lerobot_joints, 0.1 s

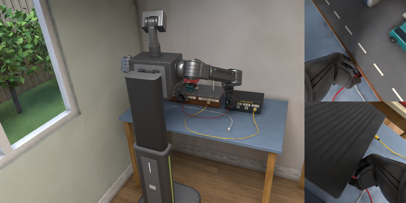R joints 63 41 -98 64 64 -59 130, 566 -314 847, 15 42 -89, 1 -91 -42, 8, tips 12 29 104, 20 50 104, 5 50 105, -8 36 47, -18 35 42. L joints 67 17 -108 64 73 -49 152, 565 52 848, 18 -66 -73, -3 -74 67, 8, tips 10 -30 104, 21 -50 105, 5 -50 106, -8 -36 47, -18 -35 43. Torso joints 859. Base. Camera -1129 -675 1806, 76 47 -46, 48 -87 -11
{"right_j1.pos": 62.8, "right_j2.pos": 40.6, "right_j3.pos": -97.5, "right_j4.pos": 64.3, "right_j5.pos": 64.3, "right_j6.pos": -58.7, "right_j7.pos": 130.4, "right_grip.pos": 10, "right_thumb_x.pos": 12.1, "right_thumb_y.pos": 29.4, "right_thumb_z.pos": 104.3, "right_index_x.pos": 19.5, "right_index_y.pos": 50.0, "right_index_z.pos": 104.5, "right_middle_x.pos": 5.2, "right_middle_y.pos": 49.9, "right_middle_z.pos": 104.6, "right_ring_x.pos": -8.1, "right_ring_y.pos": 35.7, "right_ring_z.pos": 47.1, "right_little_x.pos": -18.4, "right_little_y.pos": 35.1, "right_little_z.pos": 42.4, "left_j1.pos": 67.4, "left_j2.pos": 17.4, "left_j3.pos": -108.3, "left_j4.pos": 64.0, "left_j5.pos": 73.0, "left_j6.pos": -49.3, "left_j7.pos": 152.2, "left_grip.pos": 10, "left_thumb_x.pos": 10.3, "left_thumb_y.pos": -30.0, "left_thumb_z.pos": 104.1, "left_index_x.pos": 20.5, "left_index_y.pos": -50.2, "left_index_z.pos": 104.8, "left_middle_x.pos": 4.8, "left_middle_y.pos": -50.5, "left_middle_z.pos": 105.6, "left_ring_x.pos": -8.3, "left_ring_y.pos": -36.4, "left_ring_z.pos": 47.2, "left_little_x.pos": -18.2, "left_little_y.pos": -35.0, "left_little_z.pos": 42.7, "t1.pos": 859.4, "forward.pos": 0.0, "left.pos": 0.0, "turn_left.pos": 0.0}

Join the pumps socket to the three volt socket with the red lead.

{"right_j1.pos": 62.7, "right_j2.pos": 41.3, "right_j3.pos": -97.6, "right_j4.pos": 65.3, "right_j5.pos": 63.9, "right_j6.pos": -58.5, "right_j7.pos": 130.8, "right_grip.pos": 0, "right_thumb_x.pos": 15.9, "right_thumb_y.pos": 53.7, "right_thumb_z.pos": 93.5, "right_index_x.pos": 17.8, "right_index_y.pos": 39.6, "right_index_z.pos": 101.1, "right_middle_x.pos": 4.4, "right_middle_y.pos": 37.0, "right_middle_z.pos": 98.1, "right_ring_x.pos": -8.2, "right_ring_y.pos": 35.8, "right_ring_z.pos": 47.0, "right_little_x.pos": -18.1, "right_little_y.pos": 35.1, "right_little_z.pos": 42.3, "left_j1.pos": 67.3, "left_j2.pos": 17.8, "left_j3.pos": -108.4, "left_j4.pos": 64.8, "left_j5.pos": 72.3, "left_j6.pos": -49.0, "left_j7.pos": 152.8, "left_grip.pos": 0, "left_thumb_x.pos": 15.5, "left_thumb_y.pos": -53.6, "left_thumb_z.pos": 93.6, "left_index_x.pos": 18.2, "left_index_y.pos": -38.6, "left_index_z.pos": 100.3, "left_middle_x.pos": 4.1, "left_middle_y.pos": -36.1, "left_middle_z.pos": 98.5, "left_ring_x.pos": -8.4, "left_ring_y.pos": -35.7, "left_ring_z.pos": 46.8, "left_little_x.pos": -17.6, "left_little_y.pos": -34.2, "left_little_z.pos": 43.3, "t1.pos": 859.4, "forward.pos": -0.1, "left.pos": 0.0, "turn_left.pos": 0.0}
